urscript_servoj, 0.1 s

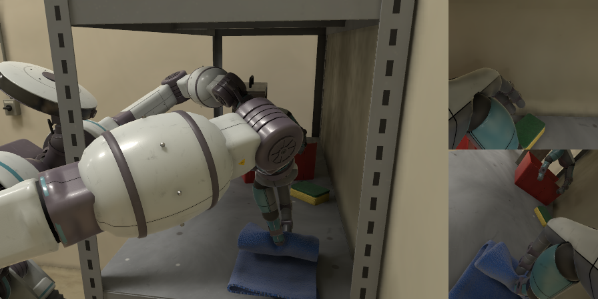R joints -30 125 78 93 130 -70 -54, 740 -224 82, 16 0 -99, 5 100 1, 2, tips 20 44 154, 29 68 155, 6 65 155. L joints -15 121 67 119 76 -51 95, 735 151 137, 25 -53 -81, -96 -26 -13, 84, tips 21 -6 153, 30 -110 155, 6 -111 155. Torso joints 370. Camera 752 -859 431, -17 94 -28, 98 18 -1
servoj([-0.5271, 2.1902, 1.3681, 1.6208, 2.2703, -1.2142, -0.9398]) # right
rq_move(250) # right
set_thumb([0.020, 0.044, 0.154]) # right
set_index([0.029, 0.068, 0.155]) # right
set_middle([0.006, 0.065, 0.155]) # right
servoj([-0.2646, 2.1110, 1.1693, 2.0800, 1.3202, -0.8918, 1.6581]) # left
rq_move(74) # left
set_thumb([0.021, -0.006, 0.153]) # left
set_index([0.030, -0.110, 0.155]) # left
set_middle([0.006, -0.111, 0.155]) # left
set_torso([0.370])

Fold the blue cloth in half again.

servoj([-0.5268, 2.1906, 1.3646, 1.6207, 2.2678, -1.2163, -0.9405]) # right
rq_move(255) # right
set_thumb([0.024, 0.071, 0.144]) # right
set_index([0.029, 0.050, 0.148]) # right
set_middle([0.006, 0.056, 0.151]) # right
servoj([-0.2644, 2.1095, 1.1690, 2.0802, 1.3207, -0.8917, 1.6566]) # left
rq_move(75) # left
